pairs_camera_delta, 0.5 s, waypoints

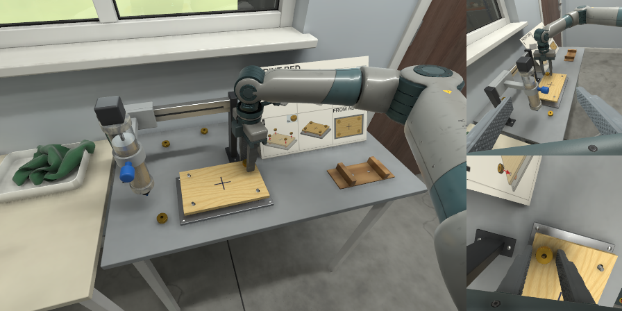R 43 21 720, 1 72 70, 37 65 -67, 41. L -385 4 256, 71 -7 71, 62 55 -57, 110. Base. Head -14 44. Camera 572, 0 -72 -70

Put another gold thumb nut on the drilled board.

R: position x=-4 y=-21 z=-34 rotation rx=+6.0 ry=-15.3 rz=-13.7 | L: position x=+0 y=+0 z=+0 | base forward=+0 left=+0 turn_left=+0.0
